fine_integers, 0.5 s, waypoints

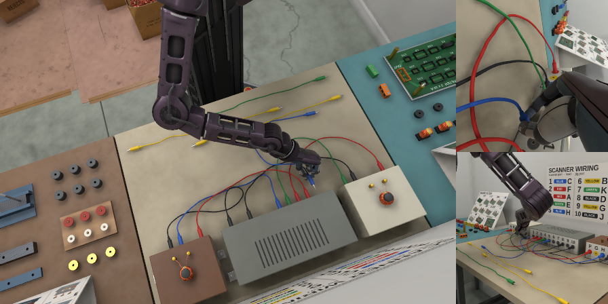R 498 -182 44, 55 -28 -79, 45 89 0, 1, tips 13 30 104, 13 49 105, 6 37 53, -8 36 47, -18 35 43. Base. Camera 544 -514 965, -28 23 -93, 72 69 -5
49817,-18154,4379,5828,24156,-1975,59,1251,3011,10406,1327,4920,10483,562,3742,5330,-825,3590,4737,-1816,3530,4275,0,0,0

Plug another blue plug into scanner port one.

50937,-18742,4179,5772,24156,-1969,0,1351,3312,10305,1327,4519,10383,563,3739,5636,-825,3490,4937,-1816,3429,4475,3,-1,-1
